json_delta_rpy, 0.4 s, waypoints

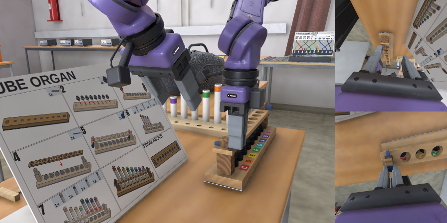R 311 54 104, 0 1 -100, 5 -100 -1, 13. L 380 180 216, -7 -57 -82, 99 -11 0, 62. Base. Camera 117 603 330, 54 -80 -27, -83 -55 -2

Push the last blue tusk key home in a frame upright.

{"right": {"position": {"x": -3.1, "y": -0.2, "z": -0.2}, "rotation": {"roll": 0.0, "pitch": -0.1, "yaw": 0.0}, "grip": 0.00}, "left": {"position": {"x": 0.3, "y": -0.1, "z": 0.0}}}
